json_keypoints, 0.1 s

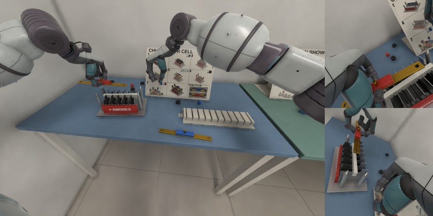R 745 257 162, 0 0 -100, 17 98 0, 20, tips 22 38 153, 30 78 154, 5 78 155. L 600 494 159, 0 0 -100, -94 -33 0, 8, tips 25 -37 134, 27 -75 135, 9 -56 79. Camera 257 32 418, 71 28 -65, 37 -93 0
{"right": {"points": [745.0, 256.6, 281.5, 741.4, 237.1, 161.5, 748.3, 276.2, 161.5], "thumb": [21.9, 37.7, 153.4], "index": [29.9, 77.7, 154.2], "middle": [5.5, 78.0, 154.9]}, "left": {"points": [599.8, 493.8, 278.7, 587.0, 489.0, 158.7, 613.2, 498.2, 158.8], "thumb": [24.6, -37.4, 133.7], "index": [26.5, -74.9, 135.4], "middle": [8.8, -56.2, 78.7]}}

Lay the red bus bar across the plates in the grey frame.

{"right": {"points": [744.9, 256.2, 281.7, 741.3, 236.8, 161.6, 748.3, 275.9, 161.7], "thumb": [21.8, 37.8, 153.4], "middle": [5.5, 78.0, 154.8]}, "left": {"points": [593.8, 470.0, 278.2, 584.6, 466.3, 158.2, 603.2, 473.4, 158.2], "thumb": [25.5, -43.6, 131.8], "index": [27.8, -68.1, 132.2], "middle": [8.8, -56.3, 78.7]}}
